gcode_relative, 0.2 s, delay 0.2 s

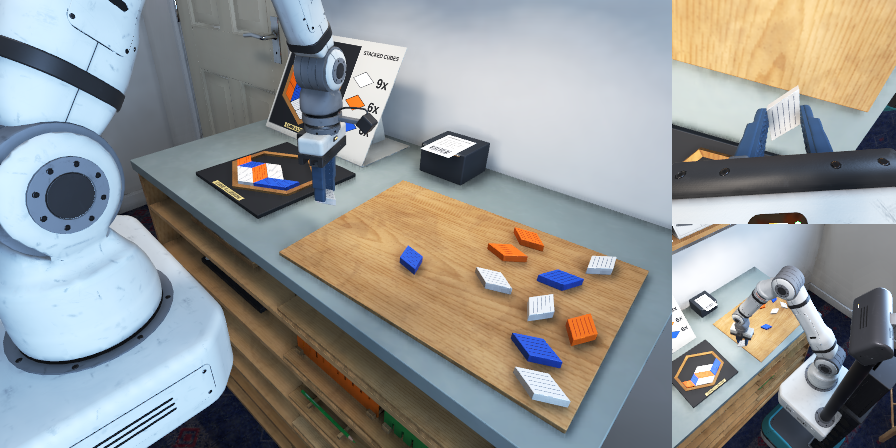R 494 121 79, -1 -1 -100, -90 -43 1, 33. Base. Camera 35 -431 466, 55 63 -54, 74 -67 -2

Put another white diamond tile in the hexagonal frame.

G91 G1 X12.0 Y43.0 Z0.4 A0.0 B0.1 C0.7 S30.4
